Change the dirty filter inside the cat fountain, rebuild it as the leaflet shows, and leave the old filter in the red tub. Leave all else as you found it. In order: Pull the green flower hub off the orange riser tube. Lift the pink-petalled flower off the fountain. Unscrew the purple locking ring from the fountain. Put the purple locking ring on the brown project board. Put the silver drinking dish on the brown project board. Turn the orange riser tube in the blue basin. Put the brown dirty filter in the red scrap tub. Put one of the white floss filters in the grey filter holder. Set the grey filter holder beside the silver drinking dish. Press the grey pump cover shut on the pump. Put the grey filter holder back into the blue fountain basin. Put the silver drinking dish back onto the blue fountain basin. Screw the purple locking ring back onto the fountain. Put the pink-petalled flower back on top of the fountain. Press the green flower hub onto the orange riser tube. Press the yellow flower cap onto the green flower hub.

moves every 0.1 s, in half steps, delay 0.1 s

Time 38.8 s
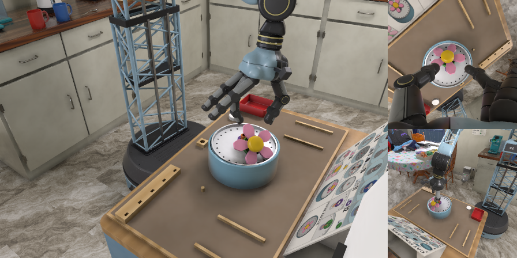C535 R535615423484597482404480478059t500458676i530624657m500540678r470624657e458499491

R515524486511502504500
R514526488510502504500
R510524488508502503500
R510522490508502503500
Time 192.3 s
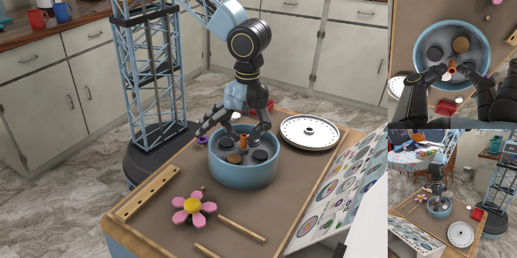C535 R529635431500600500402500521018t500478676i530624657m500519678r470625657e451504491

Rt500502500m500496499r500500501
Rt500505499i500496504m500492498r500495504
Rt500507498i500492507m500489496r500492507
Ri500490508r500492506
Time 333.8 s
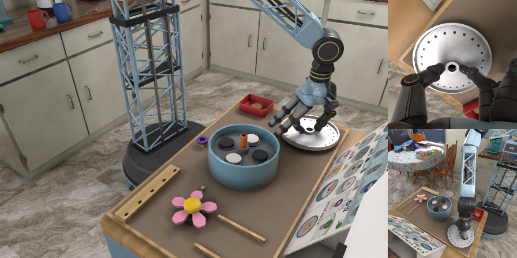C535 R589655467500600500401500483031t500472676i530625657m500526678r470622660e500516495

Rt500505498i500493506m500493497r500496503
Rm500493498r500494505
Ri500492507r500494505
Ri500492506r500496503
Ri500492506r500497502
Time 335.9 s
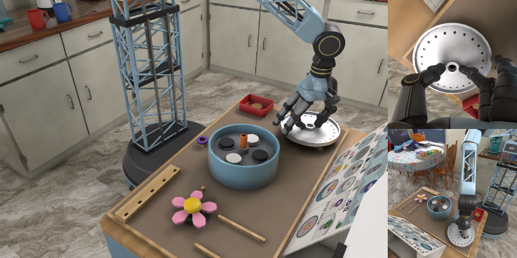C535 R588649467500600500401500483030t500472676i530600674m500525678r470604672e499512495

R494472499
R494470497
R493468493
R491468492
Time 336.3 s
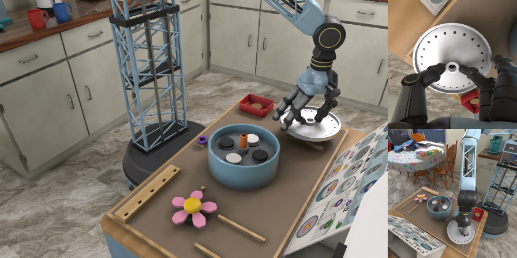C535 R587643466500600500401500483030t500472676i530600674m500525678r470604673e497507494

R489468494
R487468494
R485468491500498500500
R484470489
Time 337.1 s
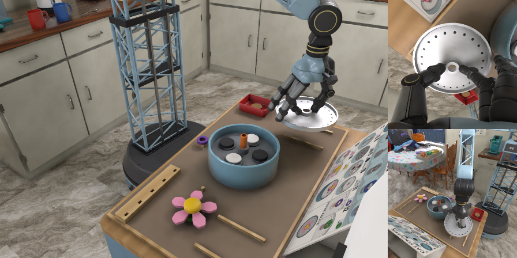C535 R580631462500600500402500482030t500472676i530600674m500525678r470604673e488499493

R465472480
R461474477
R459476477
R459480477
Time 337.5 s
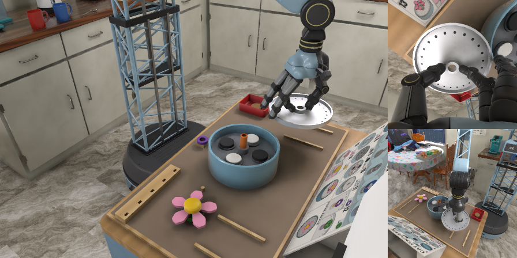C535 R573626457500600500402500482030t500472676i530600674m500525678r470604673e481495492

R459482477
R459486477
R461490477
R461494477
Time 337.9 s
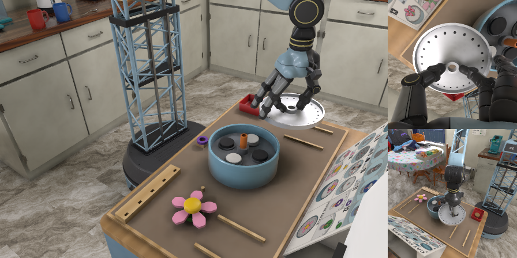C535 R565624452500600500402500482030t500472676i530600674m500525678r470604673e475493492

R459494477
R457494478
R457494478
R459496479
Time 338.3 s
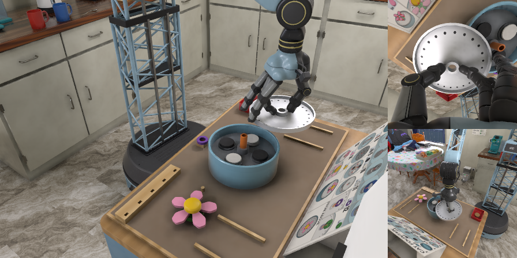C535 R556623448500600500402500482030t500472676i530600674m500525678r470604673e468492491

R457496476
R457496476
R459496479
R461496479
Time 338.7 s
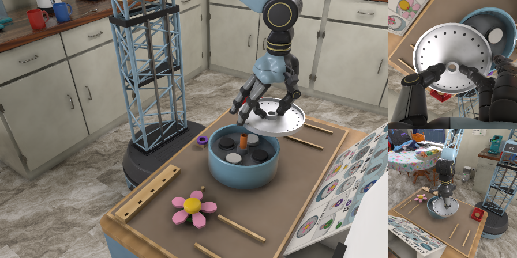C535 R548622443500600500402500482030t500472676i530600674m500525678r470604673e462492491

R461498479
R461498479
R463498481
R467498482
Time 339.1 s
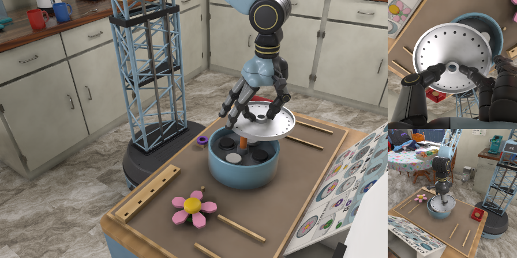C535 R540622438500600500402500482030t500472676i530600674m500525678r470604673e457492492

R469498482
R469500480
R467502478
R467508478
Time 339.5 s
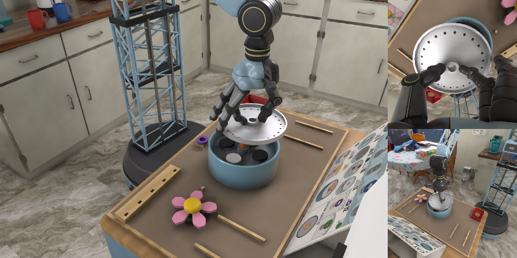C535 R533622434500600500402500482030t500472676i530600674m500525678r470604673e453493492

R471510481
R480512488
R487512492
R494516497
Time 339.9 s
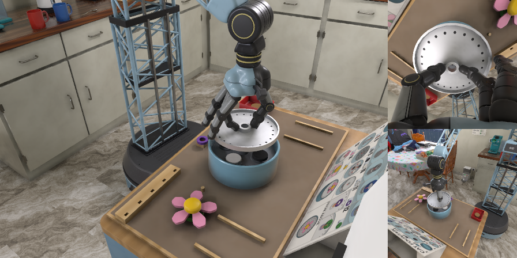C535 R529625431500600500402500482030t500472676i530600674m500525678r470604673e451495492

R498518500
R500514502
hold
R500498500
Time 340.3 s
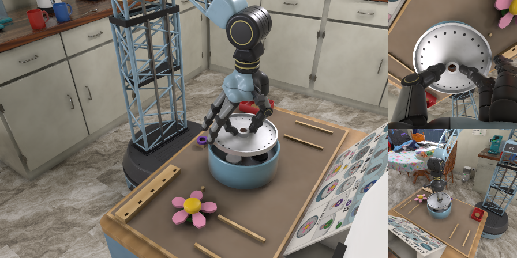C535 R528628431500600500402500482030t500472676i530600674m500525678r470604673e451497491

hold
hold
hold
R502498500
R504498499
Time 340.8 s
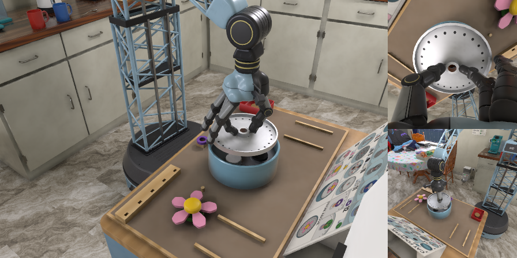C535 R528628431500600500402500482030t500472676i530600674m500525678r470604673e451497491

hold
R502500500
hold
hold
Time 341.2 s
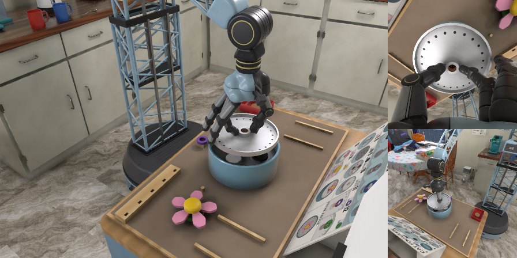C535 R529628431500600500402500482030t500472676i530600674m500525678r470604673e452497491

R502500500
R502502500
hold
hold
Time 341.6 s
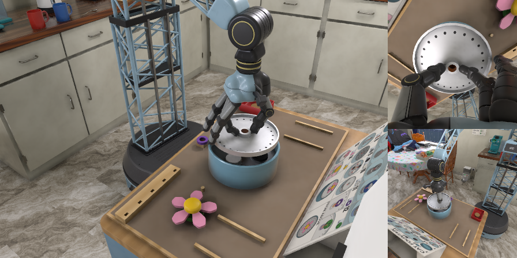C535 R529628431500600500402500482030t500472676i530600674m500525678r470604673e452497491

R498500500
R500502500
R500502500
hold
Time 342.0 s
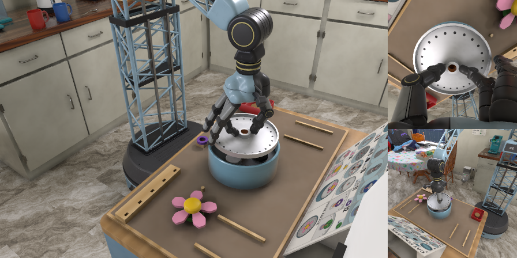C535 R529629431500600500402500482030t500472676i530600674m500525678r470604673e452498491

R500500500
hold
R500502500
R500502500
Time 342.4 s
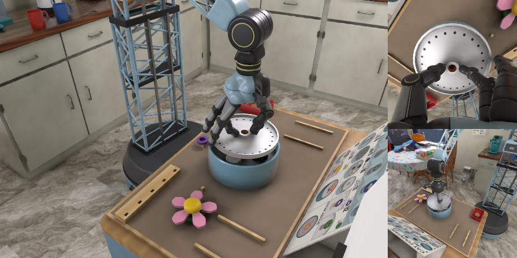C535 R529629431500600500402500482030t500472676i530600674m500525678r470604673e452498491

hold
R500502500
hold
hold
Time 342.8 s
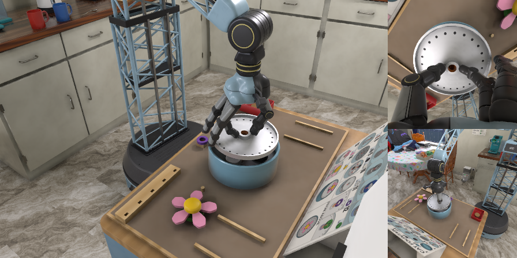C535 R529630431500600500402500482030t500472676i530600674m500525678r470604673e452498491

hold
hold
hold
hold
hold
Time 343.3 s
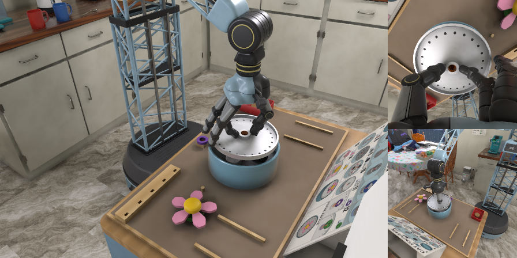C535 R529630431500600500402500482030t500472676i530600674m500525678r470604673e452498491

R500498502
R500500502
R500504502
R500506502
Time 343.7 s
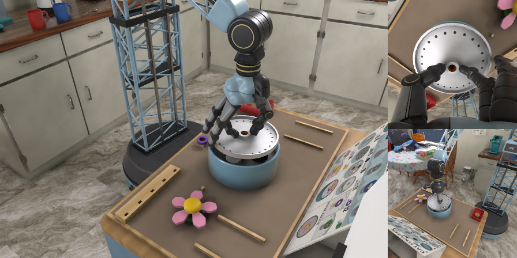C535 R529630431500600500402500482030t500472676i530600674m500525678r470604673e452499491

R500506502
R500506500
R500506500
R502508500
